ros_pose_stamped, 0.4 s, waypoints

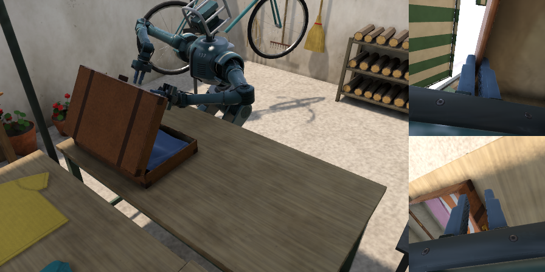R 438 -165 180, 44 3 -90, -90 -5 -44, 24. L 591 385 374, 81 25 53, 51 15 -85, 7. Base. Camera 1111 1566 1013, -45 -69 -56, -83 56 -2
right_pose: {position: {x: 0.4376, y: -0.1645, z: 0.1796}, orientation: {x: -0.707, y: 0.670, z: -0.154, w: 0.166}}
right_gripper: {position: 0.0235}
left_pose: {position: {x: 0.5912, y: 0.3852, z: 0.3737}, orientation: {x: -0.392, y: 0.285, z: -0.521, w: 0.702}}
left_gripper: {position: 0.0068}
base: {forward: 0.0000, left: 0.0000, turn_left: 0.000}

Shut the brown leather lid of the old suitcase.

right_pose: {position: {x: 0.4374, y: -0.1646, z: 0.1791}, orientation: {x: -0.707, y: 0.670, z: -0.153, w: 0.166}}
left_pose: {position: {x: 0.5815, y: 0.3812, z: 0.3661}, orientation: {x: -0.377, y: 0.282, z: -0.527, w: 0.708}}
left_gripper: {position: 0.0041}
base: {forward: 0.0000, left: -0.0001, turn_left: 0.000}
